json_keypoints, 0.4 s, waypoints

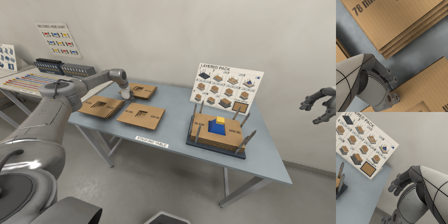R 581 -433 264, 8 1 -100, 99 -8 8, 56, tips 13 15 134, 26 87 135, 7 87 135, -11 43 71. L 807 491 56, 80 -4 -60, 60 -3 80, 5, tips 16 -36 134, 26 -57 135, 6 -57 135, -11 -44 62. Base. Head 14 41. Camera 137 20 554, 72 19 -66, 25 -97 0
{"right": {"points": [571.2, -434.7, 383.3, 543.2, -430.2, 260.7, 618.7, -436.6, 266.8], "thumb": [12.7, 14.6, 133.8], "index": [25.7, 86.8, 135.4], "middle": [7.0, 86.9, 135.2], "ring": [-10.7, 43.4, 70.8]}, "left": {"points": [711.3, 495.8, 128.0, 814.8, 490.7, 66.3, 799.8, 491.4, 46.2], "thumb": [16.2, -36.1, 133.8], "index": [25.7, -57.4, 135.2], "middle": [6.3, -57.4, 135.2], "ring": [-10.6, -44.5, 62.3]}, "base": [0.0, 0.0, 0.000], "head": [0.250, 0.721]}

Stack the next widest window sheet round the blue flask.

{"right": {"points": [570.8, -434.1, 383.7, 542.7, -429.7, 261.0, 618.4, -436.0, 267.2], "thumb": [13.0, 14.8, 133.8], "index": [25.7, 86.8, 135.6], "middle": [6.9, 86.3, 135.3], "ring": [-10.7, 43.4, 70.5]}, "left": {"points": [690.1, 497.6, 134.3, 803.3, 492.2, 93.8, 795.1, 492.5, 75.6], "thumb": [16.7, -57.5, 126.3], "index": [23.3, -46.6, 130.9], "middle": [5.7, -46.4, 129.5], "ring": [-11.1, -46.0, 60.3]}, "base": [0.0, -0.2, 0.000], "head": [0.248, 0.722]}
